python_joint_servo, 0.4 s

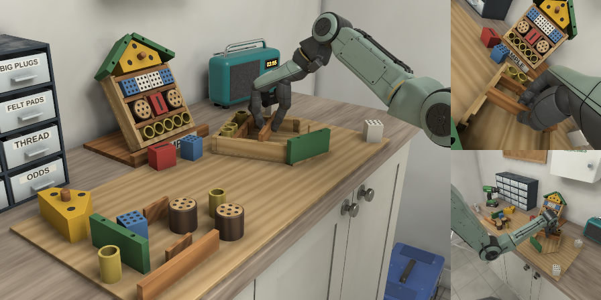R joints 18 13 99 23 -81 -34, 631 -82 66, 2 2 -100, 94 33 3, 6, tips 19 43 149, 31 67 151, 9 69 150, -13 51 67. Torso joints 780. Base. Camera 4 805 469, 60 -69 -40, -76 -65 0
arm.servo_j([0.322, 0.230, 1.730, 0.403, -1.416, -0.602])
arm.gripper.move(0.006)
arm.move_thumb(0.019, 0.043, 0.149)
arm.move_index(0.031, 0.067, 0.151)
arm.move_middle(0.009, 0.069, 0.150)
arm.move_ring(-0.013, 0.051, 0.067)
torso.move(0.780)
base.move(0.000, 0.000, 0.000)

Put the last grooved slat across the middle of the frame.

arm.servo_j([0.323, 0.224, 1.709, 0.405, -1.389, -0.613])
arm.gripper.move(0.000)
arm.move_thumb(0.026, 0.070, 0.139)
arm.move_index(0.027, 0.051, 0.144)
arm.move_middle(0.007, 0.057, 0.144)
